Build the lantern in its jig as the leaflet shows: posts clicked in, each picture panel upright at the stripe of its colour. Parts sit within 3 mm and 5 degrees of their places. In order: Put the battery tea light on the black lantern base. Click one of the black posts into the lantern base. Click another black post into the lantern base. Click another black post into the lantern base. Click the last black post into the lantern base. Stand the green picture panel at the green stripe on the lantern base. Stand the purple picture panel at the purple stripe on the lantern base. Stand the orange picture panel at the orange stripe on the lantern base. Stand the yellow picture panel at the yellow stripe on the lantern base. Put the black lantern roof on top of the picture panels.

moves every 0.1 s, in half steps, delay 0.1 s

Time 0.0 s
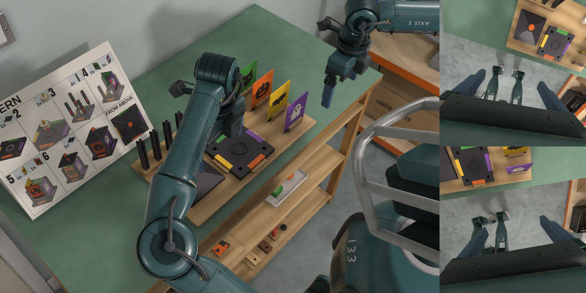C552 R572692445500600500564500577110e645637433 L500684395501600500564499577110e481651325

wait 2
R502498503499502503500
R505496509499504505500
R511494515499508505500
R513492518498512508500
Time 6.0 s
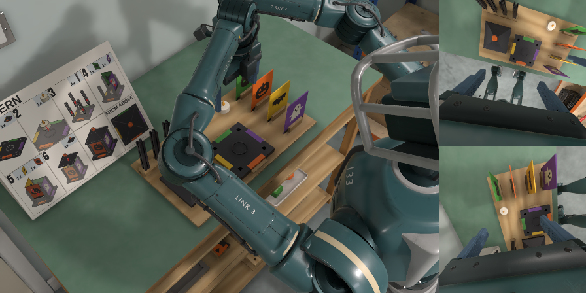C552 R512702486508599509573500431110e581662474 L510684437501600500569500573110e486651369

B509486496
B505492498
hold
hold
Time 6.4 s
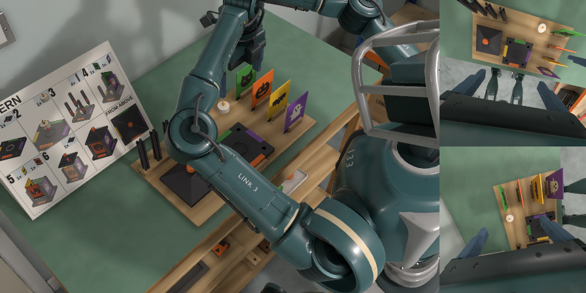C552 R515702495508599509572500430110e584662482 L513684446501600500570500572110e488651378

hold
hold
hold
hold
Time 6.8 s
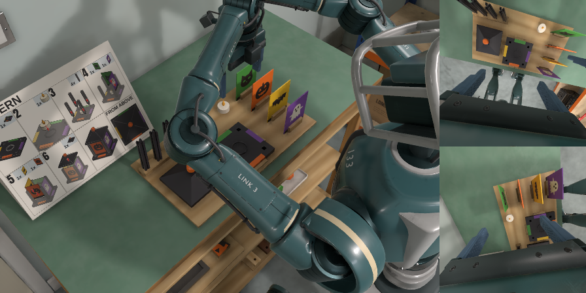C552 R515702495508599509572500430110e584662482 L512684446501600500570499572110e488651378

hold
L480504481500500500460e489490472
R497504499500500500460 L458510459500500500460e473490449
R489520493500500500460 L437516442500500500460e460504433
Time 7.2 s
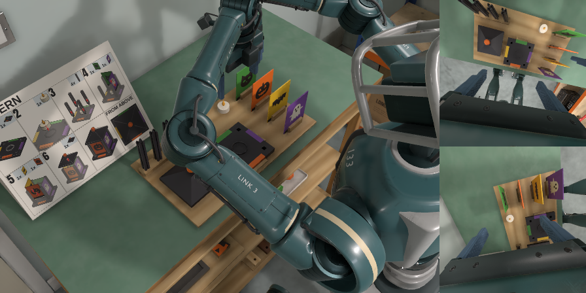C552 R515702495508599509572500430110e584662482 L510685443500600500570500572101e487650376

R476542486500500500460 L423524438500500500460e456520426
R466566485502500499460 L413530441500500500460e459528429
R461580483502500499468 L408534449500500500460e465530435
R464588486 L405538460499500498461
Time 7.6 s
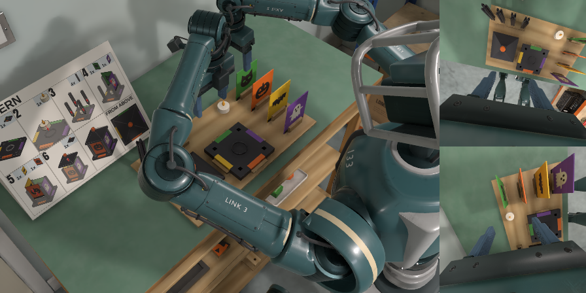C552 R509712492509599509572500430074e580666481 L493690430500600501570499572065e478653361

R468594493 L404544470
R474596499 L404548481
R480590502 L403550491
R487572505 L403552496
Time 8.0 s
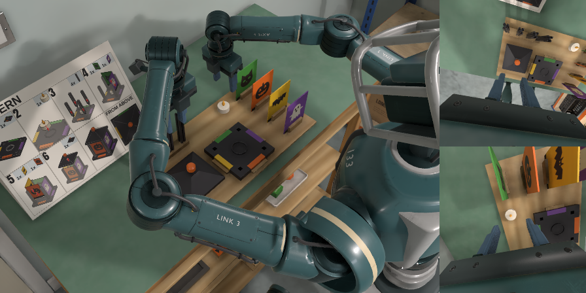C552 R503732491509599509572500431056e574676478 L472700425502600501570499572030e473661351

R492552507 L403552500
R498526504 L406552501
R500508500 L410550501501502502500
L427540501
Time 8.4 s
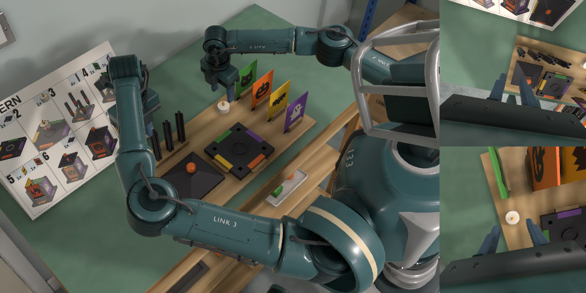C552 R502742491509599509572500431056e572682476 L452711424502600500570499572030e472667352

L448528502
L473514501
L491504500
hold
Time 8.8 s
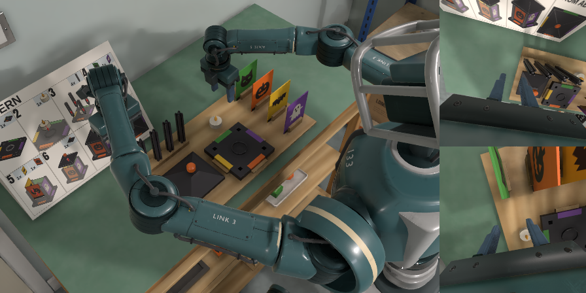C552 R502742491508599509572500431056e572682476 L442716424501600501570499571030e472670355

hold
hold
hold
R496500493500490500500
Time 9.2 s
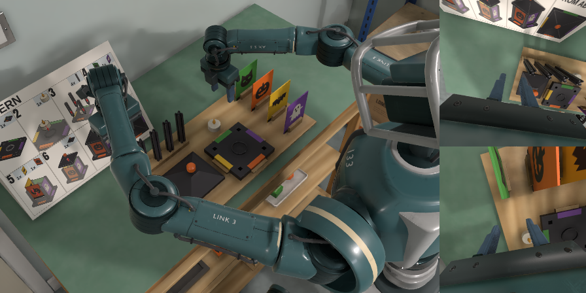C552 R502741491508599509572500431056e572682476 L442716424501600501570499571030e472670355

R494502485498480501500
R491504480497472502500
R491504475495466503500
R490504474495464503500
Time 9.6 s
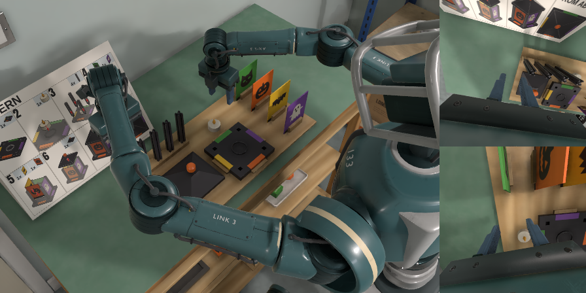C552 R500742488506599509582500443056e572682476 L442716424501600501570499571030e472670355

R490504474495464503500
R490504474494464501500
R491504473494464501500
R490506471495464503500
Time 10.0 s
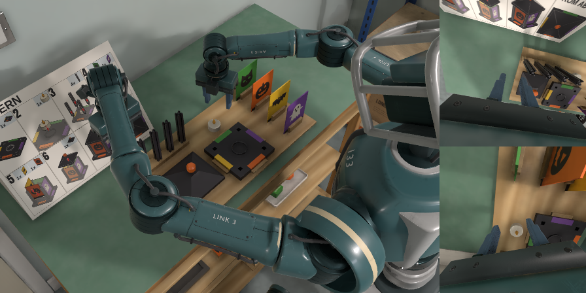C552 R498743482503600506595499468056e572683476 L442716424501600501570499571030e472670355

R489506472495464503500
R490506474495464503500
R490510474497466502500
R494530481496476500500
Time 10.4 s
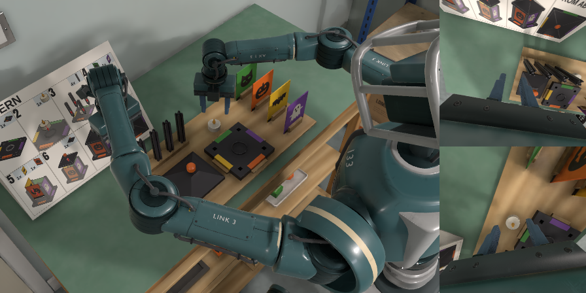C552 R496744476500600502600500494056e572684476 L442716424501600501570499571030e472670355

R496550489497486499500
R498558497500494500500
R500548500501498502460
R500528500500500500460
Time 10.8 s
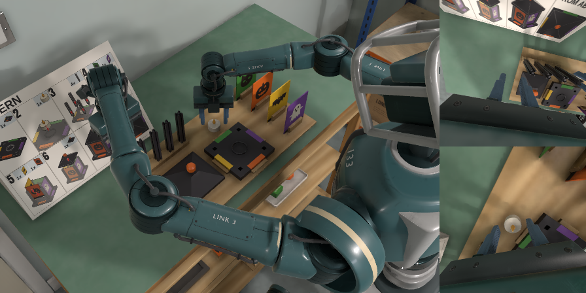C552 R495754474500600501600500504056e570689474 L442716424501600501570499571030e472670355

R500510500500500500460
R500502500500500500460
R500502500500500500463
hold
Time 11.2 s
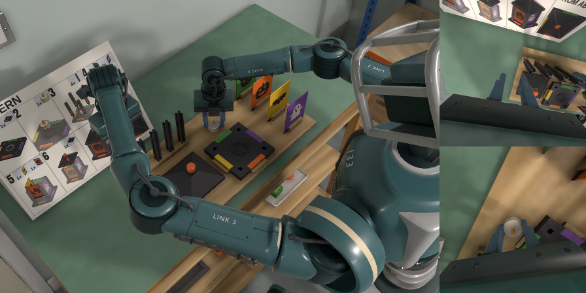C552 R495756474500600501600500504036e570691474 L442716424501600501570499571030e472670355

hold
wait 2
R504472495
R511444487
R532444459
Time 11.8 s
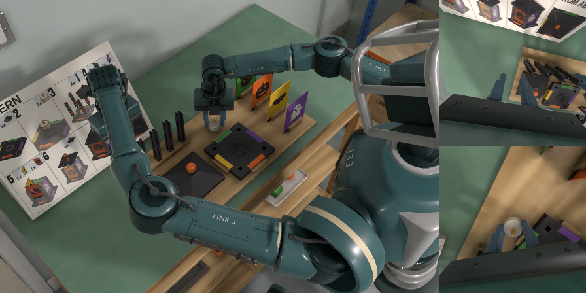C552 R496753473499600501600500504036e570690475 L442716424501600501570499571030e472670355

R554464430
R567482416
R569496415
R552514433
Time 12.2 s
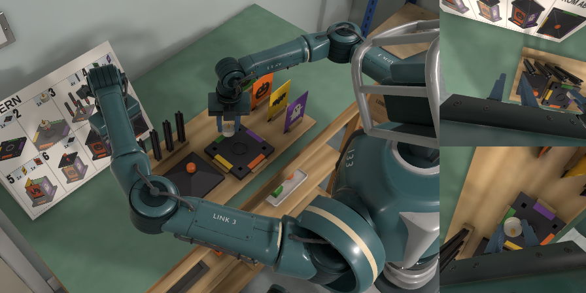C552 R507746459499600501600501504036e578684482 L442716424501600501570499571030e472670355

R532526459
R512520481
R503508494
hold
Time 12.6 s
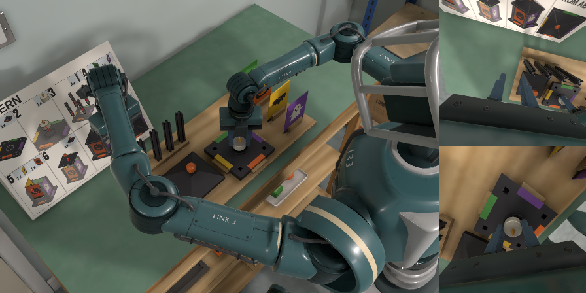C552 R513750451500600501600500504036e581686484 L442716424501600501570499571030e472670355

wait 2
R501504502
R501508502
R501512502
R500510500
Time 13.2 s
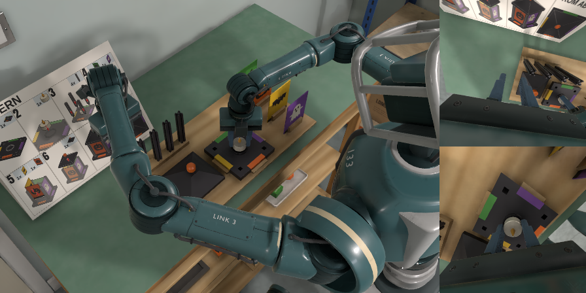C552 R514751451500600501600500504036e581686484 L442716424501600501570499571030e472670355

R500510500
R500508500
R500506500
hold
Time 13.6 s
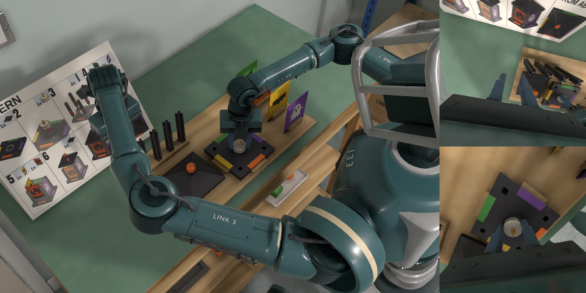C552 R514753451500600501600500504036e581688484 L442716424501600501570499571030e472670355

hold
R500504500500500500514
R500504500500500500509
R500502500
hold
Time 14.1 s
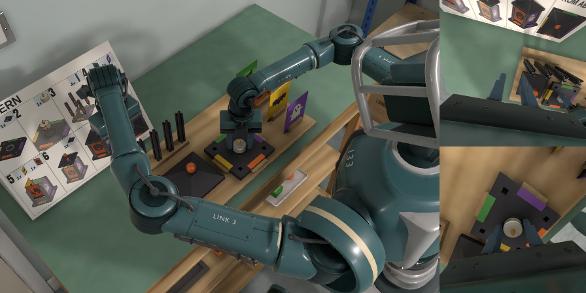C552 R514753451500600501600500504048e581688484 L442716424501600501570499571030e472670355

R500484500500500500505
R500458500
R502428503
R504404507500502500500
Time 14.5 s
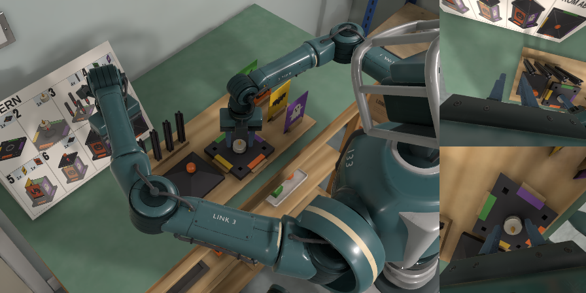C552 R514749451500600501600500504050e581686484 L442716424501600501570499571030e472670355

R509396520500508500500
R516400537500514500500
R526416557500520500472
R536434576500526500500
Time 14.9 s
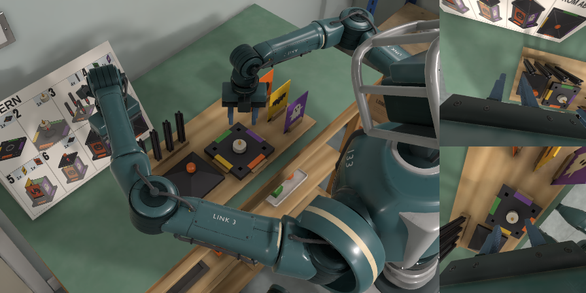C552 R516728455499600501600501498050e585676486 L442716424501600501570499571030e472670355

R542456589499532498500 L511502512
R545474594499534498500e560484524 L528502532
R546488600500534500500 L548504556
R547496602500536500500 L564506572
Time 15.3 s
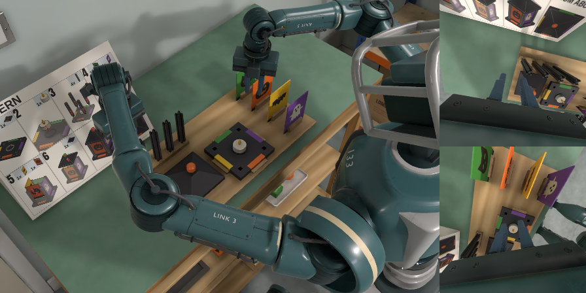C552 R524717474500600501597500476022e597671491 L445716427501600501570499571030e472670357

R548498599500536500500 L572508581e524492567
R548498599500536500500 L573508583
R546498600502536499500 L572506581
R545500599502536499500 L573506580500500500500
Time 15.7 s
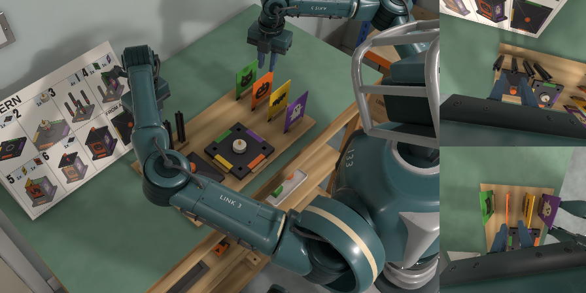C552 R534716495499600500587501451022e609671495 L459718444501600501570499571030e477670371

R541500587500530500500 L560512569
R533498566500524500500 L540524546
R521498541502514499500 L520526523
R507498517502506499500
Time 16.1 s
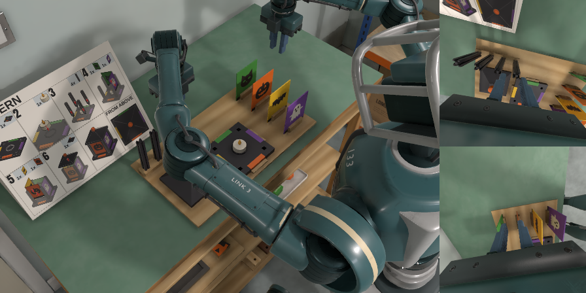C552 R542716514500600500574500433022e615672497 L472721458501600500570499571030e485671384

hold
hold
hold
L500500500
hold
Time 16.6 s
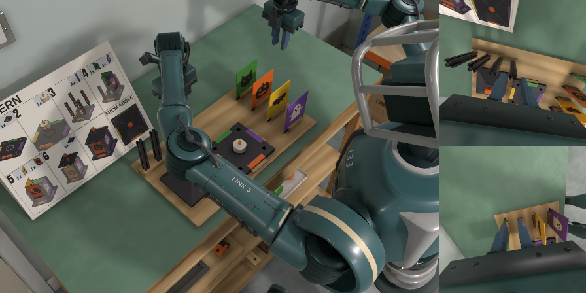C552 R543716516500600501572501431022e616672497 L473723459501600501570499571030e485672385

R497500499
hold
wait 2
L500522500
L500546500
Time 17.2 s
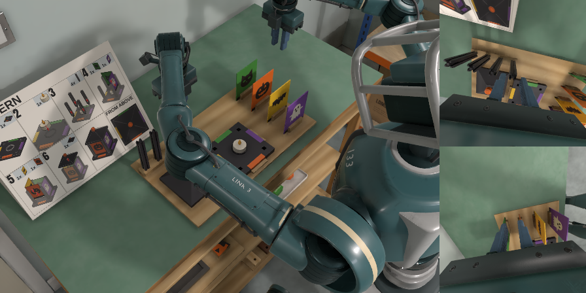C552 R543716516500600501572501431022e615672497 L473723459501600501570499571030e485672385

L500554500
L501544502499500498470
L500526500
L500510500
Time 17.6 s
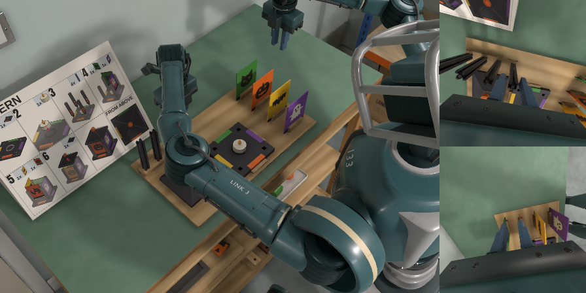C552 R543716516500600501572501431022e615672497 L473732459501600500570499571025e484677385

hold
hold
L500474500
L503446501
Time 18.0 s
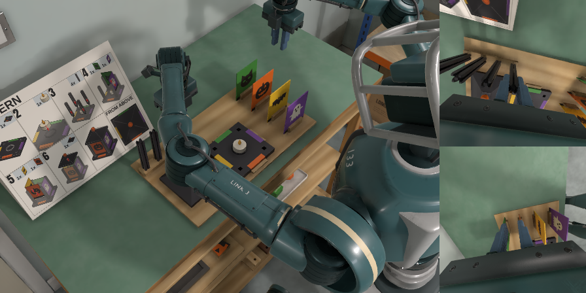C552 R543716516500600501572501431022e615672497 L473733459502600500570499571016e484677385

L521422500
L544418496
L573438491
L596470487
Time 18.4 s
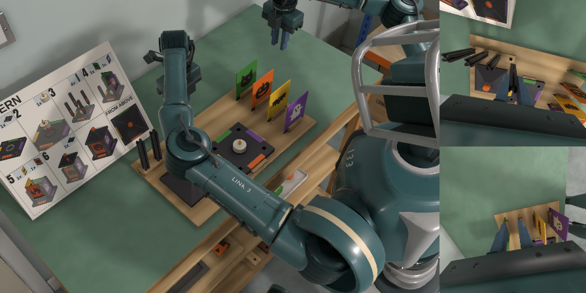C552 R543716516500600501572501431022e615672497 L477719459501600500570499571016e485670384

L605490486
L607498485
L608500484
L609500486e512484509
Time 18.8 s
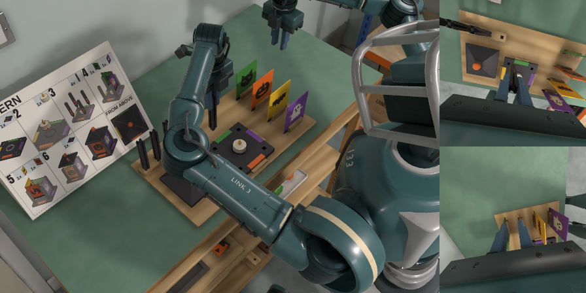C552 R543716516500600501572501431022e615672497 L499715456501600500570499571016e484667382

L609500486e517486518
L607506485e520494523
L593530489e518506524
L571554492
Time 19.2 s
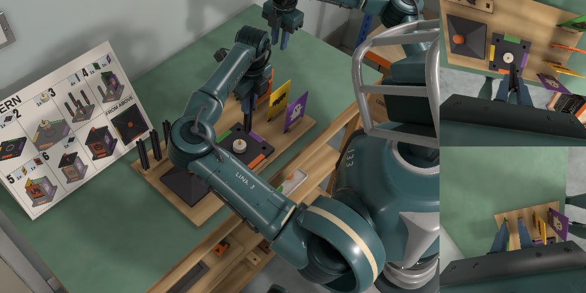C552 R543716516500600501572501431022e615672497 L522715453501600500570499571016e488664386

R500500500 L541560495
L514552497
L502530499
hold
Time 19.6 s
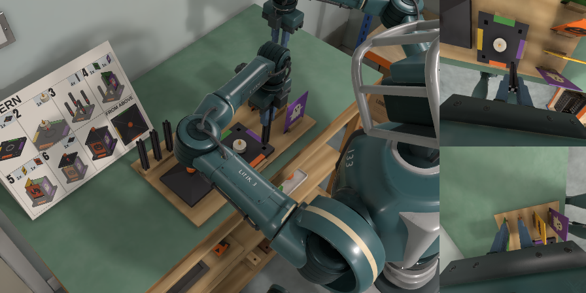C552 R543716516500600501572501431022e615672497 L532727451501600500570499571016e489669389

hold
L500500500
hold
L498504501
L498510501
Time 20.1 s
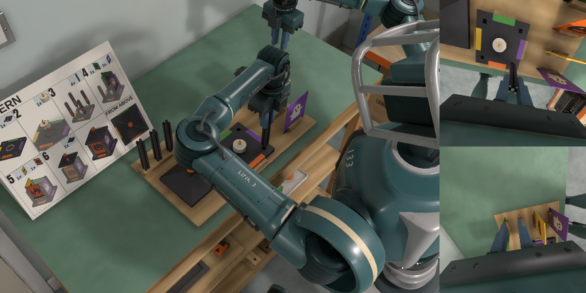C552 R543716516500600501572501431022e615672497 L532728451502600500570499571016e489670389

L500512500
L500512500
L500512500
L500512500
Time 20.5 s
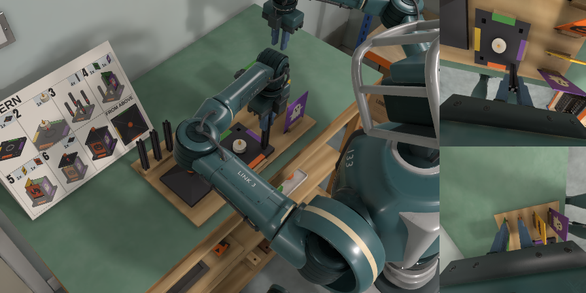C552 R543716516500600501572501431022e615672497 L532731451502600500570499571016e489671389

L500512500
L500512500
L500512500
L500512500
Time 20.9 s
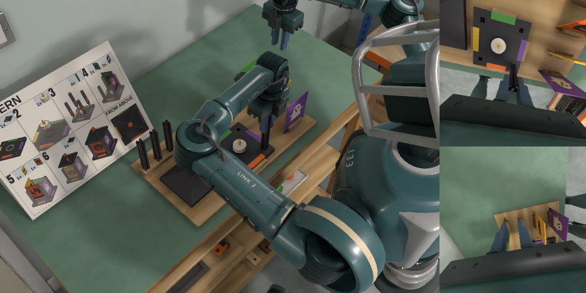C552 R543716516500600501572501431022e615672497 L532733451502600500570499571016e489672389

L500512500
L498500501
hold
L500500500
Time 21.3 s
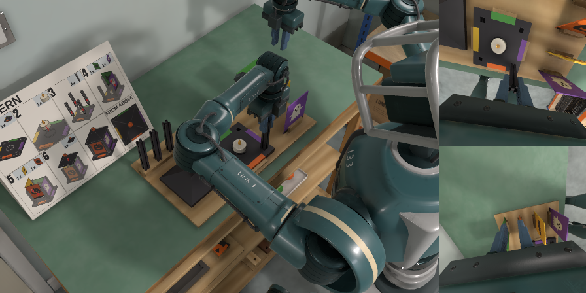C552 R543716516500600501572501431022e615672497 L532733451502600500570499571016e489672389

hold
hold
hold
L500500500500500500515
L500500500500502500508
